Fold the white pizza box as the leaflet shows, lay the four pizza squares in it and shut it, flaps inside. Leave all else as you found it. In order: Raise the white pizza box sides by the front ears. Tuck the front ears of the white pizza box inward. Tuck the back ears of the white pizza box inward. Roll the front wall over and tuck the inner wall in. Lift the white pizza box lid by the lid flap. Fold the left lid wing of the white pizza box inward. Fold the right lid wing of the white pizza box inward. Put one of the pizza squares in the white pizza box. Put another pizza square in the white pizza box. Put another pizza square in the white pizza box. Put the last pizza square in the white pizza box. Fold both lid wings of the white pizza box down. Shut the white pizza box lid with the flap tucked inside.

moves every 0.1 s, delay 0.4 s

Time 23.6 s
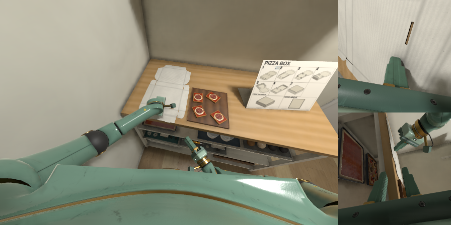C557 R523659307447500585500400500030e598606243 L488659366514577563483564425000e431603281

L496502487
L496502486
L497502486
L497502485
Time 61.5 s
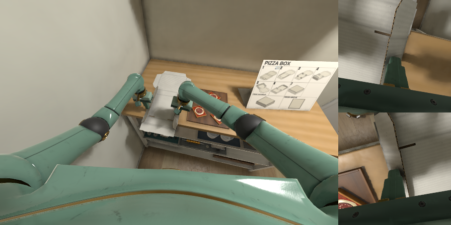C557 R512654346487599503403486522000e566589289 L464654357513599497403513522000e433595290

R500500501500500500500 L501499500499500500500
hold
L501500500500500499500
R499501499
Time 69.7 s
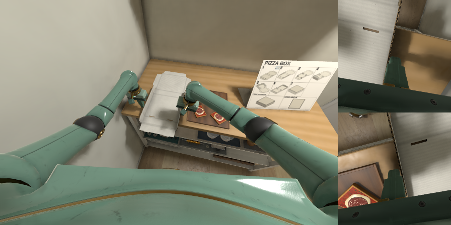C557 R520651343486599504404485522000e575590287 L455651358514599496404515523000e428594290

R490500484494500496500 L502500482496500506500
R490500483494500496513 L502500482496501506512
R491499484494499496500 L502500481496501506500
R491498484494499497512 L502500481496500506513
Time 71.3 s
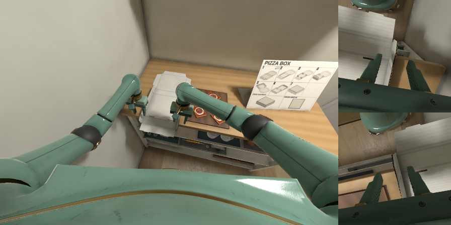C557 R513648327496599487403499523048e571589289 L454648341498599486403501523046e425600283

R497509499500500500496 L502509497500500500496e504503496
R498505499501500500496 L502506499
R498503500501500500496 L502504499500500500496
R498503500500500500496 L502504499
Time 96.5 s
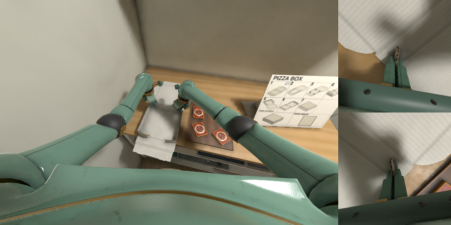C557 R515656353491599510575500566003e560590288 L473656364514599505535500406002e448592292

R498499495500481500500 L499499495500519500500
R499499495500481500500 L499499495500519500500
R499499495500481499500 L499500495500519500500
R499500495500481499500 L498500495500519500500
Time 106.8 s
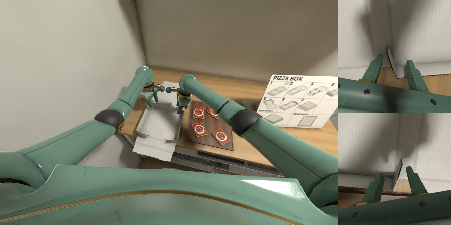C557 R513648350486599500493499600045e562586292 L474647360512599492446500416045e447590294

R497500493501487499507 L494496469504492498500
R498500493501485499500 L494496470504492499500
R498500493501484499507 L494496472504493499500
R498501491502483498500 L494496471504493498505
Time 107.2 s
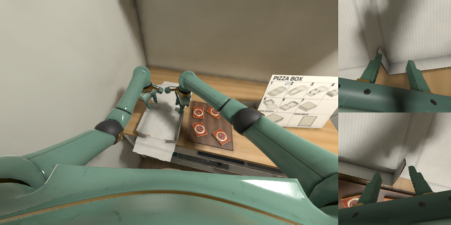C557 R512644348488599497475500597055e563585292 L473643353513599495442504419049e445596288

R496500490502482498509 L494495469503493498504
R496500490502481498500 L494495468503492498500
R496500490501480498508 L495496470504492499500
R497500490501480498500 L495496470504493499500
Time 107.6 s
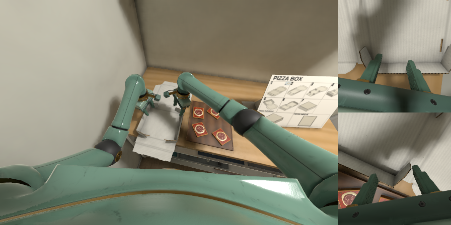C557 R511645346490599497455499589069e564585292 L470641341515599504451511414049e443607273

R497500490502480498508 L494496470504493498503
R497501490502480498500 L494496470504493498500
R496501490501481498506 L494496470504493498500
R496500491501482499500 L495496470504493499500
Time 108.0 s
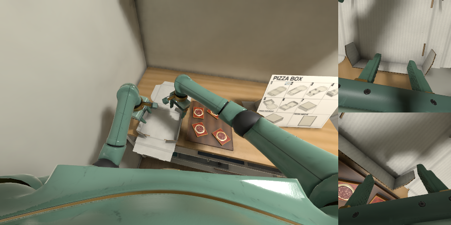C557 R510645342494600497432498573086e564586291 L468639328516598512461518410053e442614259

R497500493501483499506 L495497471504492499504
R498500493502485499500 L494499470504492498500
R497500493502487499504 L493502469504494498500
R498500494501488499500 L492506469504497497500
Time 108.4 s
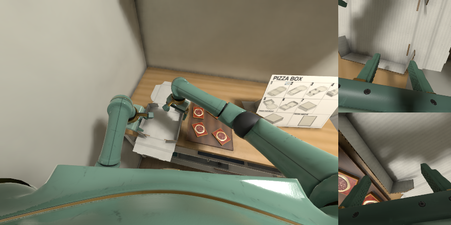C557 R508645338498600498414499551100e564587291 L465637316517596520471525408056e440617244

R498500495500490499500 L492510469505500496500
R499500497500494499500 L493513470506502496500
L493515470506503496500
L492516469506503496500e467474455
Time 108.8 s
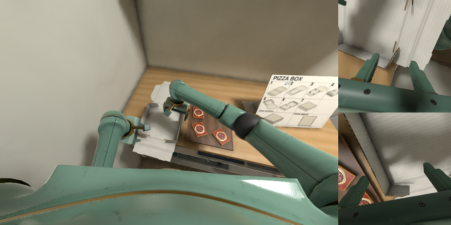C557 R507645335499600500405499531110e565588290 L463637303517594528481531407060e434617228

L492515469506503496500
L492515469506503496500
L492515470506503496500
L492515473506503496500
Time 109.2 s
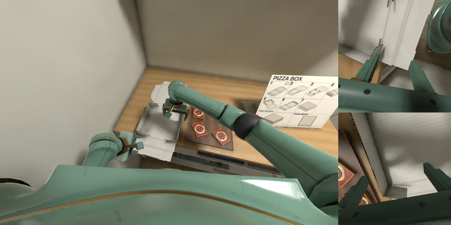C557 R507645334500600500403500524110e565588290 L459643291523591535480540410060e419611210

L493515477506502496500
L495515483504501497500e492481484
L497515488
L498515494
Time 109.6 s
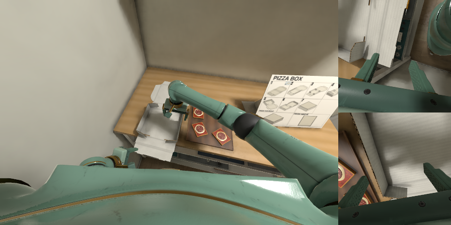C557 R507645334500600500403500524110e565588290 L456649278530586541479548415060e407597193

L499513497
L499508499
hold
L500500500
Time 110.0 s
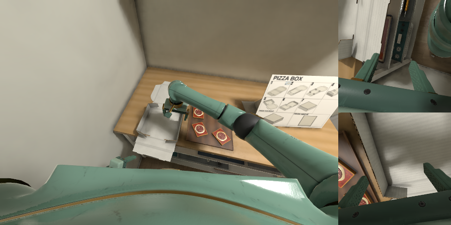C557 R507645334500600500403500524110e565588290 L454655272533583545479553418060e403589186

hold
hold
hold
hold
L501500501
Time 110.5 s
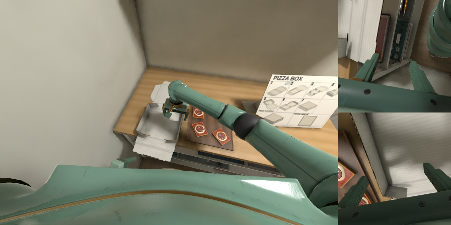C557 R507645334500600500403500524110e565588290 L454659271533583545479553418060e403589186

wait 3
R500504500 L501503501
R500509500 L503506503
R500513500 L504510505
R500514500 L505512506
R500516500 L506513507
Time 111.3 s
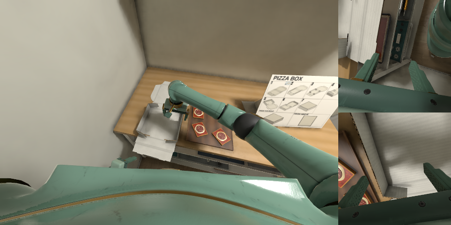C557 R507645334500600500403500524110e565588290 L454659272533583545479553418060e403589187

R500516500 L506513507
R500516499 L505513507
R500515499 L504511506
R500513499 L504510505
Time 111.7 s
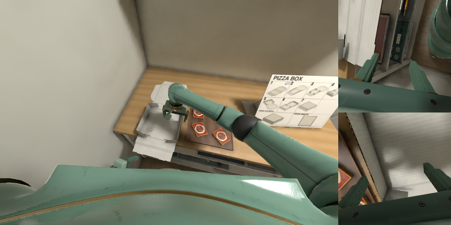C557 R507650334500600500403500524110e563589289 L455662274533583545479553418060e405592189

R500510500 L503508505
hold
hold
R500500500
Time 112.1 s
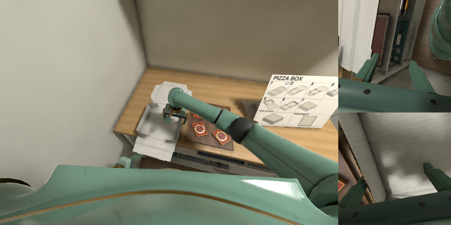C557 R507657334500600500403500524110e562591288 L457668276533583545479553418060e407597192

hold
L500500500
R500501500
R500503500
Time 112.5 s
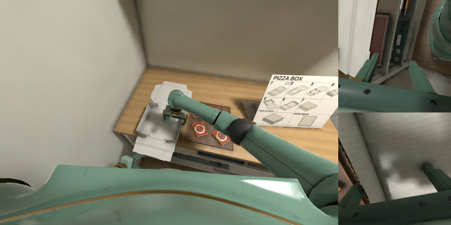C557 R507659334500600500403500524110e561592287 L458670278533583545479553418060e408598194

R500504499
R500504499
R500504499
hold
hold
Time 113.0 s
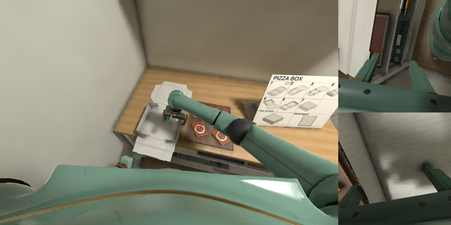C557 R507660334500600500403500524110e560592287 L458670278533583545479553418060e408598194

R500504500500500499497
R499505500
R499505500499500498495
R498505500499500498500
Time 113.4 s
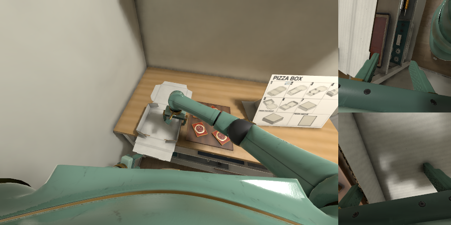C557 R507661334499600501403499524110e561592287 L458670278533583545479553418060e408598194

R499506500499500498496
R498506500
R499506500500500498497
R498506500
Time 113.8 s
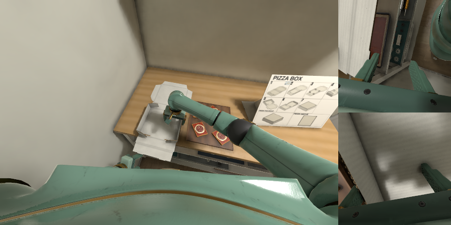C557 R506661335498600501403498524102e560592287 L458670278533583545479553418060e408598194

R499506500
hold
hold
hold
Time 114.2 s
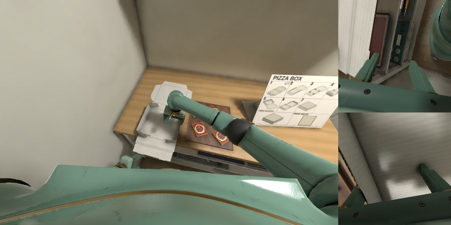C557 R505661335498600501403498524094e559592287 L458670278533583545479553418060e408598194

R500505499
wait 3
L500499502
L500499504
R500506499 L500498504e503501501
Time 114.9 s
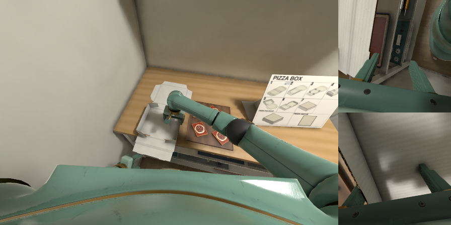C557 R505661335498600501403498524094e559592287 L458670278533583545479553418060e408598194

L500496503
R500506499 L500494502
L500494501
L500494501
L500494502501500500500
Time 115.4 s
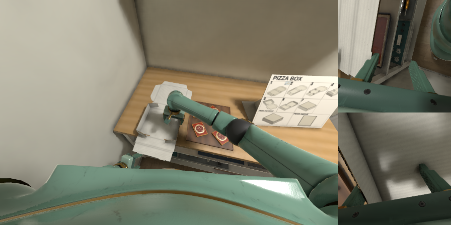C557 R505661335498600501403498524094e559592287 L458670279533583545479553418060e408599195

L500493502
L501493502
L501494502501500499500
L501494502
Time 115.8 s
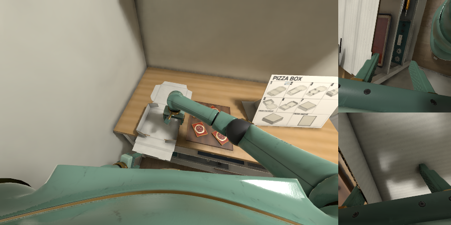C557 R505661335498600501403498524094e559592287 L458667279533583545479553418060e408598194

L500494502
L500494503
L501494503501500500500
L501493504
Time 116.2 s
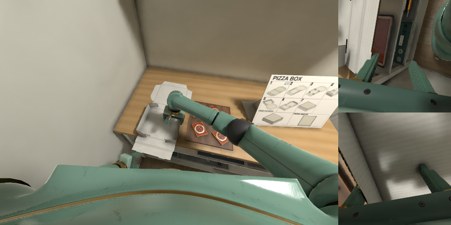C557 R505661335498600501403498524094e559592287 L459665280533582546479554418060e408598193

L501494504
L501494504501501500500
L501494504
L501494504501500499500
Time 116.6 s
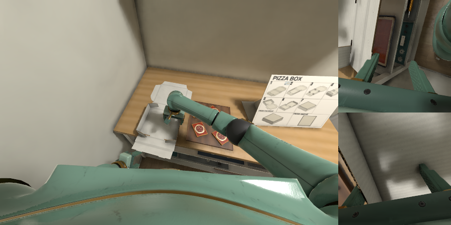C557 R505661335498600501403498524094e559592287 L459662280533582547480555419060e408598193

L501494504
L501495505
L501495505501500500500
L500495505
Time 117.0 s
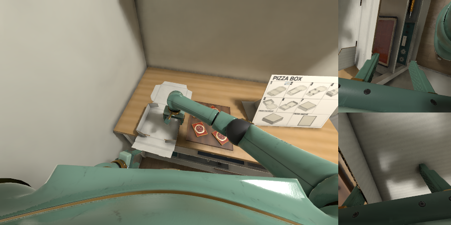C557 R505661335498600501403498524094e559592287 L459660282534581547479555419060e407598194

L501495505501500500500e503502500
L501495505
L501495505
L501495505
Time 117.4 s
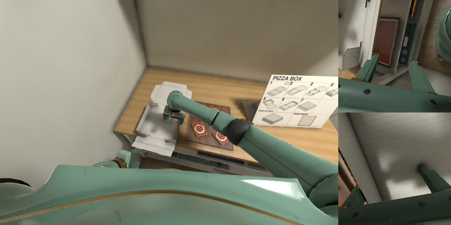C557 R505661335498600501403498524094e559592287 L459658283534581548480557420060e407598194

L502495506501500499500
L502496506
L502496506
L502496506
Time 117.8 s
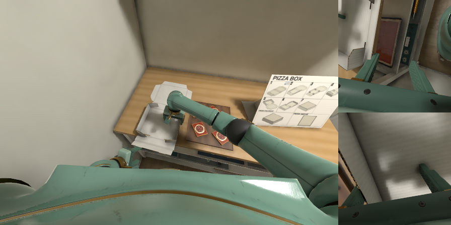C557 R505661335498600502403498524095e559592287 L460655284534580549480557420060e408598194

L502496506501500500500
L502496506
L502496506501500500500
L502496506
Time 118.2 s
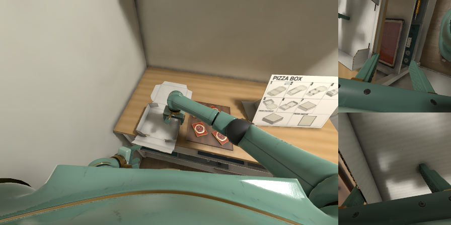C557 R505661335498600501403498524095e559592287 L460653286535580550480558421060e408599195

L502497507501501500500
L502497507502501499500
L502498506
L502498506501500500500
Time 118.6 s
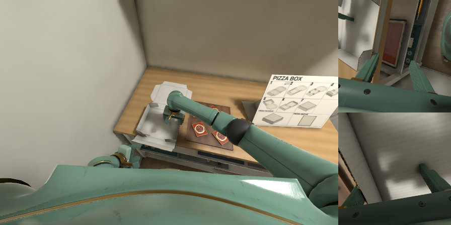C557 R505661335498600502403498524095e559592287 L461652288534579551480559422060e408600196

L502497507501500500500
L502498507502500500500
L501498507
L501498507501499500500
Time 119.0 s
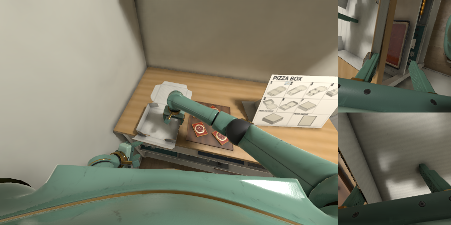C557 R505661335498600502403498524095e559592287 L461650290535578552480561423060e408600197

L501498508501499500500
L501498507502499500500e507504501
L501499507
hold
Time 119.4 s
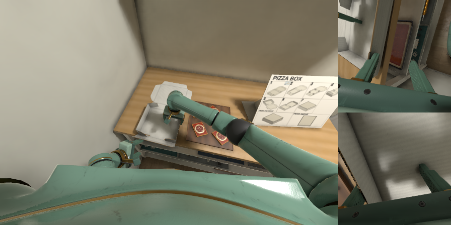C557 R505661335498600502403498524095e559592287 L462649292535576554480563425060e409601198

L500500503
hold
hold
L500500502
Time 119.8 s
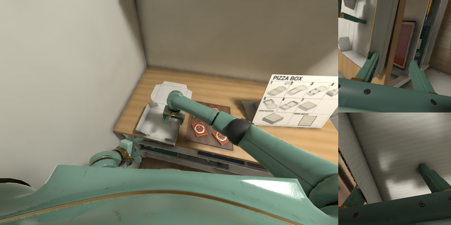C557 R504661335498600502403498524095e559592287 L462648294535575556481564426060e411602199

L500499504500500501500
L500498506
L500498507
L500498507500499500500
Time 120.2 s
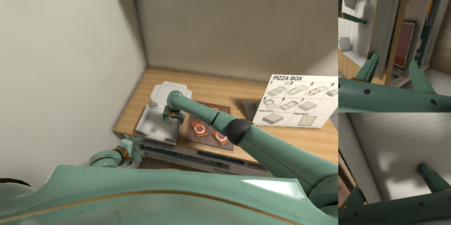C557 R504661335498600502403498524095e559592287 L462648295535575556481564426060e411603199

L500497507
L500497507500499501500
L501498507
L501499507
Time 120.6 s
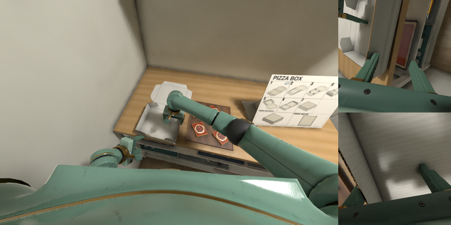C557 R504661335498600502403498525095e559592287 L463647296534575556481564426060e411604201

L501499506
L501499506501499500500
L501499507501499501500
L501499508
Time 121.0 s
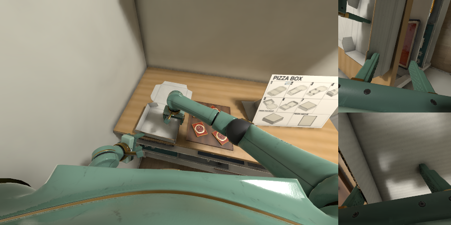C557 R504661335498600502403498525095e559592287 L463646299533576556481564425060e413606203

L501499507
L501500506
L501500507
L501501507500499500500
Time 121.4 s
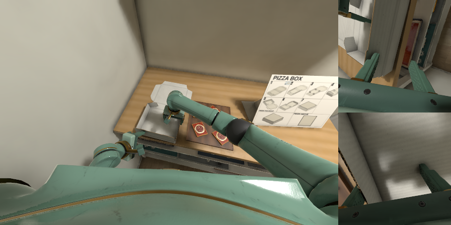C557 R504661335498600502403498525095e559592287 L463646301532576557481564426060e414607204

L501501507500499501500
L501502506
L501502506e507503503
L501502506
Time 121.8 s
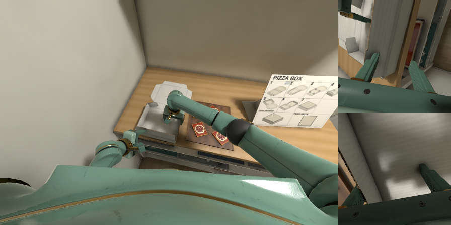C557 R504661335498600502403498525095e559592287 L464645304532576557481564426060e415608207

L501502507500499500500
L502502507500499501491
R501507499 L502502507500499501500
L502503506500499501500
